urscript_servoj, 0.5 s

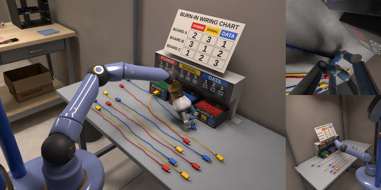R joints -35 63 -73 77 33 61 56, 627 -152 871, 6 -53 -84, 11 -84 54, 23, tips 0 28 103, 14 3 144, -15 4 144. Torso joints 414. Base. Camera -133 -618 1569, 59 61 -53, 73 -68 3
servoj([-0.6071, 1.1079, -1.2781, 1.3482, 0.5840, 1.0581, 0.9728])
rq_move(214)
set_thumb([0.000, 0.028, 0.103])
set_index([0.014, 0.003, 0.144])
set_middle([-0.015, 0.004, 0.144])
set_torso([0.414])
set_base([0.000, 0.000, 0.0000])

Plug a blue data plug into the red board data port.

servoj([-0.6112, 1.0964, -1.2855, 1.3397, 0.5748, 1.0755, 0.9746])
rq_move(241)
set_thumb([0.000, 0.028, 0.102])
set_index([-0.002, 0.003, 0.136])
set_middle([0.002, 0.003, 0.136])
set_base([0.000, 0.000, 0.0001])
